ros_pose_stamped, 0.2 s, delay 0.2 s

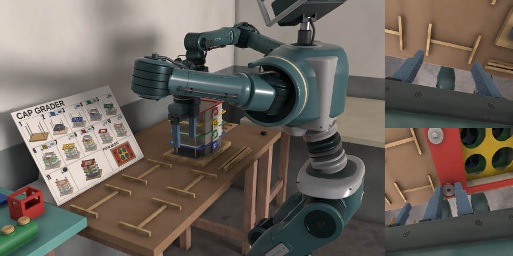R 387 6 228, 0 0 -100, 0 -100 0, 21. L 326 183 162, 0 0 -100, -1 -100 0, 84. Base. Camera -259 1159 584, 47 -82 -32, -87 -49 0
right_pose: {position: {x: 0.3870, y: 0.0056, z: 0.2283}, orientation: {x: 1.000, y: 0.000, z: -0.001, w: 0.000}}
right_gripper: {position: 0.0211}
left_pose: {position: {x: 0.3262, y: 0.1834, z: 0.1618}, orientation: {x: 1.000, y: -0.003, z: -0.002, w: 0.000}}
left_gripper: {position: 0.0838}
base: {forward: 0.0000, left: 0.0000, turn_left: 0.000}

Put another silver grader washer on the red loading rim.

right_pose: {position: {x: 0.3867, y: 0.0053, z: 0.2200}, orientation: {x: 1.000, y: 0.000, z: -0.006, w: -0.001}}
right_gripper: {position: 0.0162}
left_pose: {position: {x: 0.3262, y: 0.1833, z: 0.1615}, orientation: {x: 1.000, y: -0.003, z: -0.002, w: 0.000}}
